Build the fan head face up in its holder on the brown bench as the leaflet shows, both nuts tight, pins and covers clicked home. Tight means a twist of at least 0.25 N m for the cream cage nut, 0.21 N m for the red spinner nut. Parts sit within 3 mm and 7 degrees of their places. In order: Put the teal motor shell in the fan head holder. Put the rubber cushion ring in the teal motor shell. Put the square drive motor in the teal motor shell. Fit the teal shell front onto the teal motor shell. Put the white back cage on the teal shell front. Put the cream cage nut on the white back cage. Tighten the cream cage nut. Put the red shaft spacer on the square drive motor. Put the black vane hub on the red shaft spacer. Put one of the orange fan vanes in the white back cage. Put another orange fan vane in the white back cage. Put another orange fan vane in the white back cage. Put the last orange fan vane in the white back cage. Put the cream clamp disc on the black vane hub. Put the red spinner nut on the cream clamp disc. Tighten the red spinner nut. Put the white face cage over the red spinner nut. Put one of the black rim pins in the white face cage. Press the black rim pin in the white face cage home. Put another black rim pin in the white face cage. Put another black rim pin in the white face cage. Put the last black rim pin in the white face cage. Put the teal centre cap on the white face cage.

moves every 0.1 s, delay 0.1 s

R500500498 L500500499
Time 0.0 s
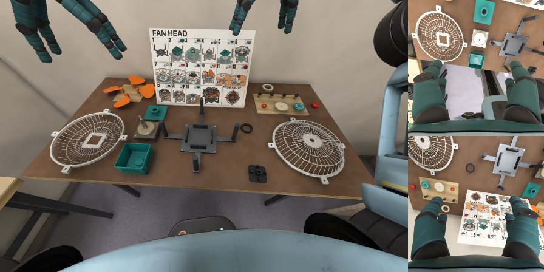C554 R535531356500600500400500490112t519434631i519566631m481566631r481434631e565511295 L439532326500600500600500510112t519566631i519434631m481434631r481566631e400512270 E494554

E506503
E518510
E528516
E525514
L501499498
hold
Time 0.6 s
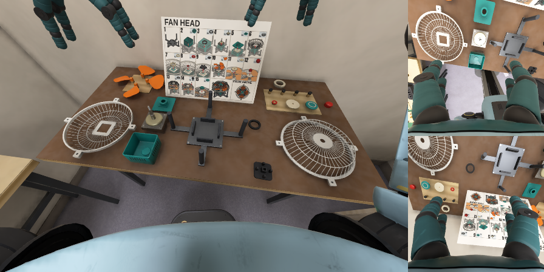C557 R545530353500600500400500499112t519434631i519566631m481566631r481434631e571510290 L447531332500600500600500501112t519566631i519434631m481434631r481566631e403512279 E499557

hold
hold
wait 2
R510503488500494500500t500502500i500498500m500498500r500502500e519497491
R520509476500487500500t500506502i500491503m500491503r500509503e540496481
R531514462500478500500t500504500i500496500m500496500r500504500e558496469
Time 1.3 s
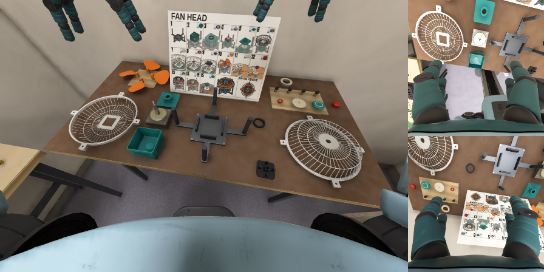C557 R548530352500600500400500500112t519435631i519565631m481565631r481435631e573509288 L449531333500600500600500499112t519566631i519434631m481434631r481566631e405511281 E500557

R537519454500471501500t500510499i500491499m500491499r500509499e563502463 L501501497
R540521450500464501500t500509499i500492499m500492499r500508499e562510461 L501510491e492500493
R540523450499460501500t500510499i500491499m500491499r500509499 L500523483500502500500t500499501i500502501m500502501r500498501e484500486
R539525450499458500500t500511500i500490500m500490500r500510500 L499537475500503500500t500499500i500501500m500501500r500499500e475506482
R538526451499457500500t500506500i500490500m500490500r500510500 L499547470500504500500e471514483
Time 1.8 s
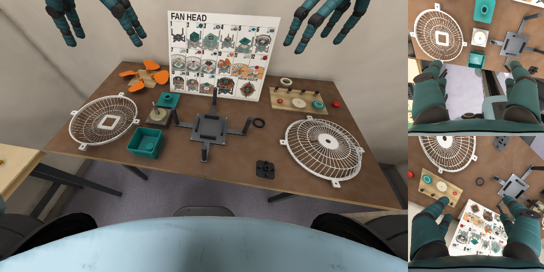C557 R561537336500600501407500464092t519446631i519555632m481555632r481445632e599511272 L449533332500600500600500499112t519566631i519434631m481434631r481566631e402511279 E500557

R538528452499456500500t500505500i500496500m500496500r500504500 L499553469500505500500t500496501i500506502m500506502r500494502e470520486
R537531453499457499500t500504500i500496500m500496500r500504500 L499555470500505499500t500499500i500500499m500500499r500499500e473523488
R536535455499459499500t500503500i500497500m500497500r500503500 L500557473499505499500t500496501i500506502m500506502r500494502e476523490
R533539458499463499500t500513500i500480499m500480499r500520499 L500558475499505499500t500501499i500499499m500499499r500501499
R526541466499469500500t500504500i500495500m500495500r500505500 L500559478499506500500i500498499m500498499r500502499
